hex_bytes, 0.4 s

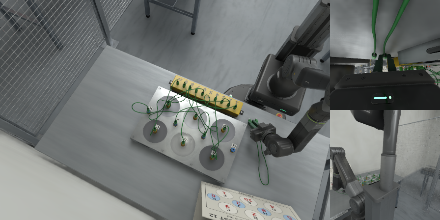R 445 1177 407, -24 64 73, -95 0 -31, 12. Base. Camera 1195, 0 93 38, 100 0 0

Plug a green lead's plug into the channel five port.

73A7FA6DD800800800FF1800800800
